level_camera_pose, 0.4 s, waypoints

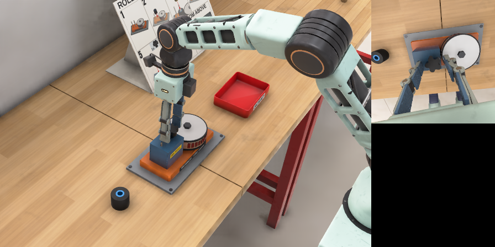R 22 901 968, 0 100 0, 44 0 90, 53. Base. Camera 1890, 4 67 74, 100 -7 0
R506725492500600500544500590053 B500500500

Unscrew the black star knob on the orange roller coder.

R506726492500600500556500583046
